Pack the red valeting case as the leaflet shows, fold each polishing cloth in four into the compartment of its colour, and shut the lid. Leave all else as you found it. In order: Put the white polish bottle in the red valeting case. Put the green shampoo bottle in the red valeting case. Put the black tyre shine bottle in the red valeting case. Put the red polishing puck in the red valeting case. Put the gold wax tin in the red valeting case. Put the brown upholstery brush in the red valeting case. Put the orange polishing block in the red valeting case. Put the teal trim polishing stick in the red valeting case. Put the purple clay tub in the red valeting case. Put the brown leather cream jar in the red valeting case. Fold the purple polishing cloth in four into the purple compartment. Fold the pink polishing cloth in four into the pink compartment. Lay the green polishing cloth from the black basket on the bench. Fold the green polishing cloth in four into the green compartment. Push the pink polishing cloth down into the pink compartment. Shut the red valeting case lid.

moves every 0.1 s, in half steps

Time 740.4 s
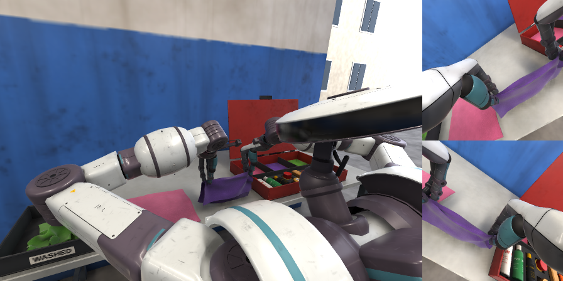C516 R546598466496600498453500588000t515543654i527562654m506564655e675559442 L499598445502600502534501406002t522459654i531436655m506438654e410567360

R509502480 L509502480
hold
hold
hold
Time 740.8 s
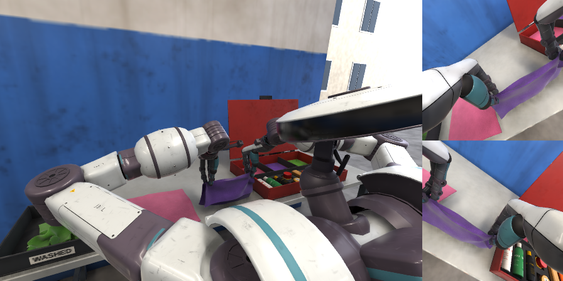C516 R546598464496600498453500588000t515543654i527562654m506564655e676559442 L500598443502600501535500406002t522459654i531436655m506438654e410567360

L500500500
hold
R501498498
hold
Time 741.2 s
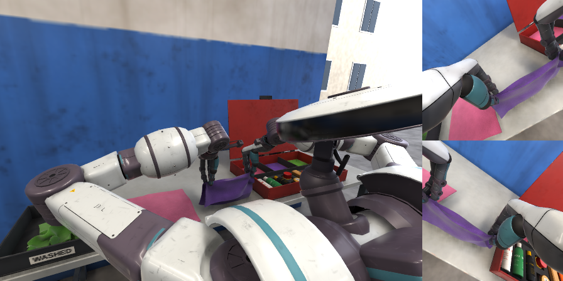C516 R546598464496600498453500588000t515543654i527562654m506564655e676559442 L500598443502600501534500406002t522459654i531436655m506438654e410567360

hold
hold
hold
hold
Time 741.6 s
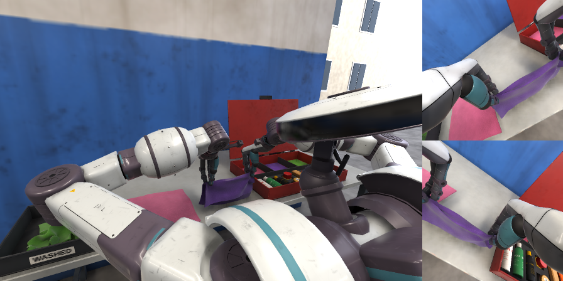C516 R546598464496600498453500588000t515543654i527562654m506564655e676559442 L500598443502600501534500406002t522459654i531436655m506438654e410567360

hold
hold
hold
hold
